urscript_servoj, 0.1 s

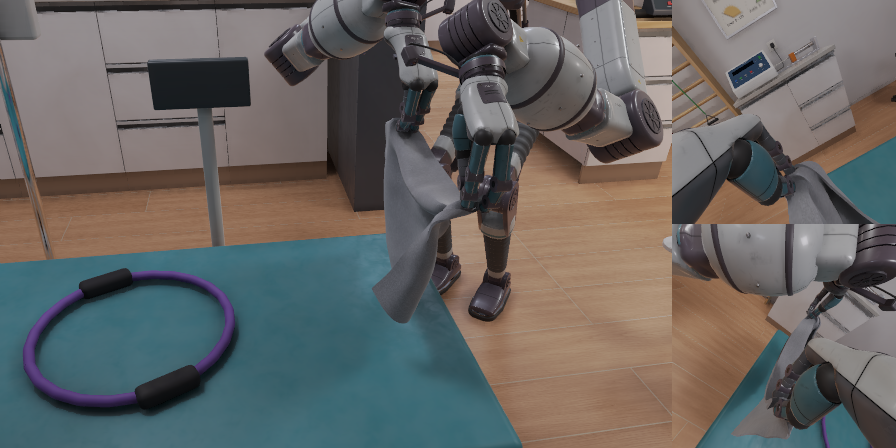R joints 88 20 -54 114 46 -97 22, 659 78 319, -7 -16 -98, 70 70 -16, 0, tips 22 43 154, 33 61 155, 6 60 154. L joints 78 26 -27 96 -1 -100 61, 890 311 321, 16 7 -98, -69 -70 -17, 1, tips 24 -41 154, 32 -61 155, 6 -63 155. Torso joints 304. Camera 1598 566 688, -72 -50 -49, -58 82 1
servoj([1.5296, 0.3494, -0.9345, 1.9817, 0.8065, -1.6908, 0.3926]) # right
rq_move(255) # right
set_thumb([0.022, 0.043, 0.154]) # right
set_index([0.033, 0.061, 0.155]) # right
set_middle([0.006, 0.060, 0.154]) # right
servoj([1.3534, 0.4595, -0.4645, 1.6716, -0.0142, -1.7452, 1.0620]) # left
rq_move(253) # left
set_thumb([0.024, -0.041, 0.154]) # left
set_index([0.032, -0.061, 0.155]) # left
set_middle([0.006, -0.063, 0.155]) # left
set_torso([0.304])

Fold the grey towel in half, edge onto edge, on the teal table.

servoj([1.5437, 0.3449, -0.9401, 1.9727, 0.8064, -1.7085, 0.3867]) # right
set_thumb([0.023, 0.066, 0.145]) # right
set_index([0.029, 0.047, 0.149]) # right
set_middle([0.007, 0.053, 0.150]) # right
servoj([1.3575, 0.4628, -0.4693, 1.6687, -0.0019, -1.7322, 1.0729]) # left
rq_move(255) # left
set_thumb([0.023, -0.067, 0.145]) # left
set_index([0.029, -0.046, 0.148]) # left
set_middle([0.007, -0.054, 0.151]) # left
